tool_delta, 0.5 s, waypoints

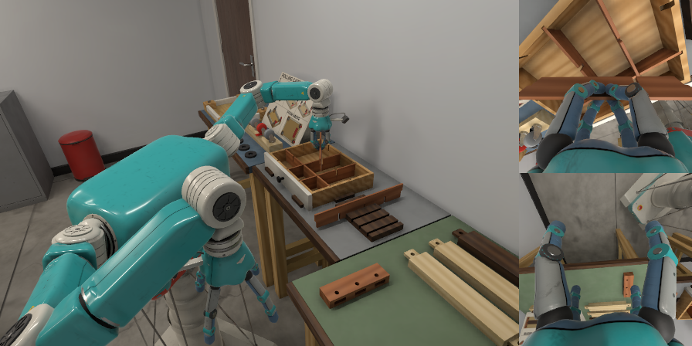R -87 461 373, 0 100 0, 47 0 88, 126, tips 0 -73 123, 72 0 123, 0 72 123, -72 0 123. L 178 563 1131, 0 100 -1, 56 -1 -83, 5, tips 0 9 121, 10 0 122, 0 -9 123, -9 0 122. Base. Camera 710, -5 50 86, 100 10 0

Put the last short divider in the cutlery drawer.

R500500500 L519404505501500584495t500474478i461499458m500539457r539499459 B500500500
